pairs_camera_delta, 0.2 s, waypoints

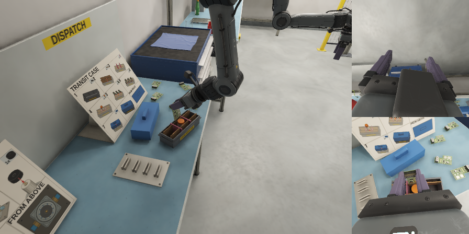R 3 -55 930, -63 24 74, 55 -54 64, 30. L 957 -374 1278, 1 77 64, -50 55 -66, 94. Base. Camera 708, -1 -77 -64

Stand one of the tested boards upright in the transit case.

R: position x=-21 y=+18 z=-28 rotation rx=+3.5 ry=-2.0 rz=+5.5 grip=-6
